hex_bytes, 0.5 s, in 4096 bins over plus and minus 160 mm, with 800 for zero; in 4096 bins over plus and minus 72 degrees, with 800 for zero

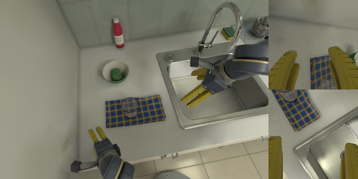R 200 509 297, -36 91 19, 47 0 88, 108. L -177 612 130, -48 68 55, -14 -68 72, 61. Camera 719, -3 86 51, 100 4 0

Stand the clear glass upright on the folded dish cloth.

7E98157E880A8027FD04D800800800800800800756
